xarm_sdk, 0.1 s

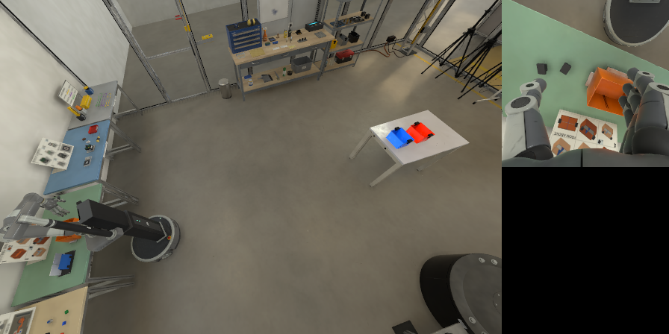R 306 -473 1050, 0 0 -100, 4 100 0, 143, tips 0 -85 177, 30 82 179, 0 82 179, -30 82 179. Base. Camera -1052 1201 2584, -24 -44 -86, -79 60 -9
arm.set_servo_cartesian([305.7, -473.5, 1049.9, -180.0, 0.1, 177.5])
arm.set_gripper_position(800)
arm.move_thumb(0.0, -84.9, 176.7)
arm.move_index(30.3, 81.8, 178.8)
arm.move_middle(0.0, 81.8, 178.8)
arm.move_ring(-30.3, 81.8, 178.8)
base.move(0.0, 0.0, 0.0)

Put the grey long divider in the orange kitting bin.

arm.set_servo_cartesian([326.4, -445.9, 1043.7, -180.4, 0.7, 170.0])
arm.set_gripper_position(716)
arm.move_thumb(0.0, -76.9, 175.7)
arm.move_index(30.3, 71.8, 177.8)
arm.move_middle(0.0, 71.8, 177.8)
arm.move_ring(-30.3, 71.8, 177.8)
